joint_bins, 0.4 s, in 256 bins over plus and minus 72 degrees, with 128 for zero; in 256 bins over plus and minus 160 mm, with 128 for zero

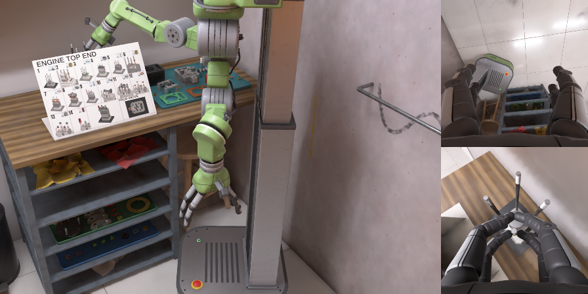R joints 35 -3 82 23 43 -81 82, 620 -478 982, 61 -5 -79, -9 -100 0, 0, tips 18 -6 146, 18 6 146, -18 11 147, -18 -12 147. L joints 87 -56 85 82 122 146 -124, 96 468 924, 0 0 -100, 93 37 0, 126, tips 18 74 147, 18 -74 147, -18 -74 147, -18 74 147. Torso joints 734. Base. Camera 103 1475 1782, -2 -84 -54, -100 1 2

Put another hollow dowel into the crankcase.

128 128 117 128 125 140 120 0 128 128 128 128 128 128 128 128 128 128 128 128 128 128 128 128 128 128 128 255 128 128 128 128 128 128 128 128 128 128 128 128 128 128 128 128
